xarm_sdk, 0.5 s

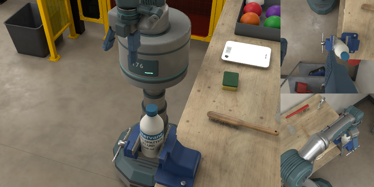R 542 115 390, 0 0 -100, 24 97 0, 80. Camera 1278 436 980, -68 -28 -67, -35 94 -3
arm.set_servo_cartesian([542.1, 115.1, 389.5, -179.9, 0.0, 165.9])
arm.set_gripper_position(755)

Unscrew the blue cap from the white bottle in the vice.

arm.set_servo_cartesian([577.1, 146.6, 362.5, -180.7, 0.0, 114.4])
arm.set_gripper_position(670)
